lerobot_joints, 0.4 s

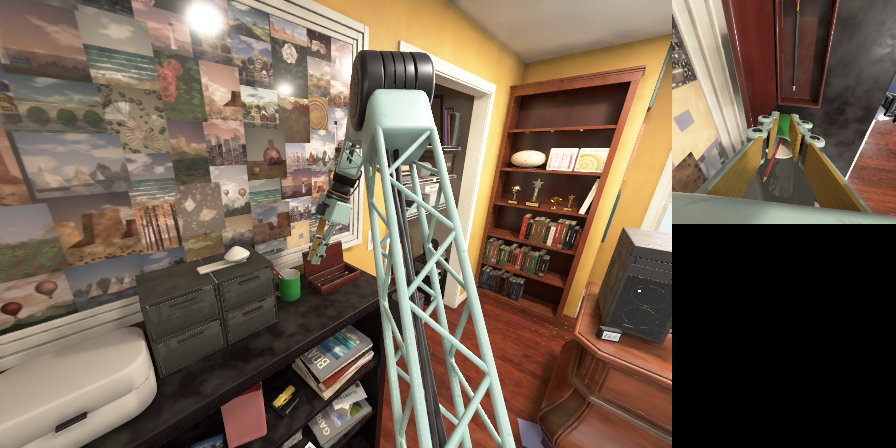R joints 34 31 86 23 68 51, 758 -349 141, 17 33 -93, -98 12 -13, 20. Torso joints 180. Camera 51 149 545, 72 -62 -30, -65 -76 0
{"j1.pos": 34.4, "j2.pos": 31.3, "j3.pos": 85.9, "j4.pos": 23.3, "j5.pos": 67.5, "j6.pos": 51.4, "grip.pos": 11, "t1.pos": 180.0}

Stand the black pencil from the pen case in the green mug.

{"j1.pos": 31.1, "j2.pos": 29.5, "j3.pos": 90.2, "j4.pos": 9.2, "j5.pos": 56.4, "j6.pos": 54.9, "grip.pos": 11, "t1.pos": 180.0}
